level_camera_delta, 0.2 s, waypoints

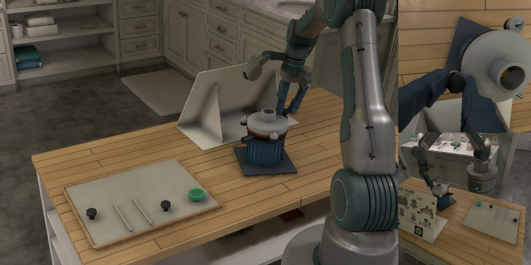R 272 641 1327, -14 99 -3, -97 -14 -17, 25. Camera 805, 1 48 88, 100 -2 0

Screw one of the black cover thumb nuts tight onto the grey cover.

R500499506501565500486
